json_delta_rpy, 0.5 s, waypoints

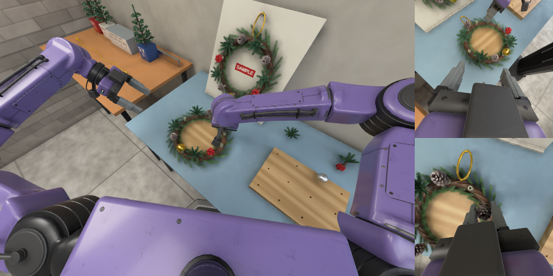R 473 -19 76, 37 -5 -93, -10 -100 2, 33. L 462 297 206, 2 -71 -71, -100 -3 1, 84. Base. Camera 117 9 570, 51 7 -86, 13 -99 0

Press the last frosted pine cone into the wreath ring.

{"right": {"position": {"x": 0.7, "y": -5.0, "z": -1.7}, "grip": 0.27}, "left": {"position": {"x": -0.1, "y": -0.1, "z": 0.0}}}
